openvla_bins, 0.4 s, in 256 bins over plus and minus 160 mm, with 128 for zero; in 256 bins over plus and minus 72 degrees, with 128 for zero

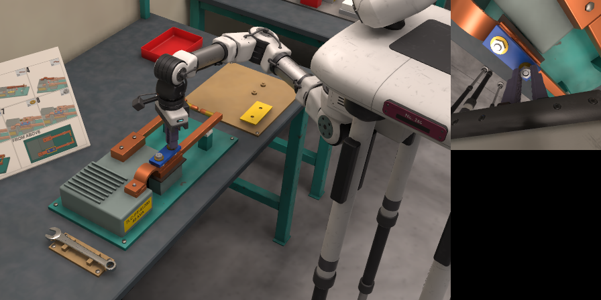R -143 -23 1681, -4 78 63, -45 -58 68, 16. Base. Camera 2044, 5 -77 -63

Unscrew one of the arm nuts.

128 128 128 128 128 128 72 128 128 128
